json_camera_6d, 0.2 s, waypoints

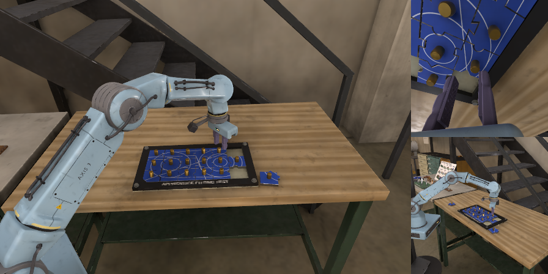R 42 14 934, 3 83 56, -63 -42 65, 30. Base. Camera 594, -3 -83 -56
{"arm": {"position": [0.042, 0.014, 0.934], "rotation": [-0.775, 0.375, -0.509, -0.631, -0.418, 0.653], "gripper": 0.030}, "base": [0.000, 0.000, 0.000]}

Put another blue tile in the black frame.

{"arm": {"position": [0.061, 0.018, 0.918], "rotation": [-0.812, 0.349, -0.468, -0.583, -0.440, 0.683], "gripper": 0.030}, "base": [0.000, 0.000, 0.000]}
